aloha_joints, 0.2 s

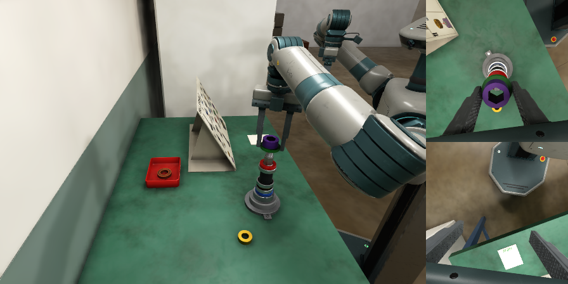R joints 118 38 -68 130 -47 103 -78, 339 -155 273, 0 0 -100, 0 100 0, 128. L joints 136 64 -107 121 120 -101 155, 432 353 233, 0 0 -100, -99 -14 0, 57. Torso joints 604. Base. Camera 321 998 616, 36 -78 -51, -90 -43 1
[2.380, 1.114, -1.862, 2.109, 2.091, -1.771, 2.703, 0.44, 2.058, 0.658, -1.183, 2.275, -0.815, 1.790, -1.358, 1.00, 0.604, 0.000, 0.000, 0.000]

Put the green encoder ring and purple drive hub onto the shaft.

[2.373, 1.124, -1.865, 2.130, 2.082, -1.760, 2.712, 0.37, 2.058, 0.658, -1.183, 2.275, -0.815, 1.790, -1.358, 1.00, 0.604, 0.000, 0.000, -0.001]
